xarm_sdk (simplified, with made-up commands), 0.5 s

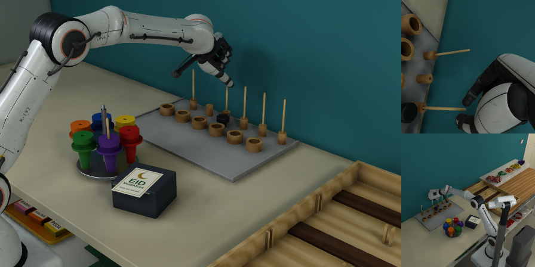R 907 54 154, 61 -23 -76, 45 89 8, 6, tips 21 46 177, 22 86 178, 9 62 105, -14 57 94, -30 56 84. Base. Camera -351 -1011 779, 66 61 -44, 68 -73 0
arm.set_servo_cartesian([907.4, 54.2, 154.0, 173.8, 40.1, 149.3])
arm.set_gripper_position(40)
arm.move_thumb(21.2, 46.5, 176.5)
arm.move_index(22.3, 86.4, 178.5)
arm.move_middle(8.8, 61.9, 105.4)
arm.move_ring(-14.0, 57.0, 93.6)
arm.move_little(-30.3, 55.6, 84.5)
base.move(0.0, 0.0, 0.0)

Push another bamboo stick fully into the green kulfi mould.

arm.set_servo_cartesian([908.7, 54.6, 142.1, 173.5, 39.8, 149.0])
arm.set_gripper_position(39)
arm.move_index(21.3, 87.2, 178.6)
arm.move_middle(8.3, 61.3, 105.0)
arm.move_ring(-14.1, 57.0, 93.7)
arm.move_little(-30.4, 55.6, 84.5)
base.move(-0.1, 0.1, 0.0)
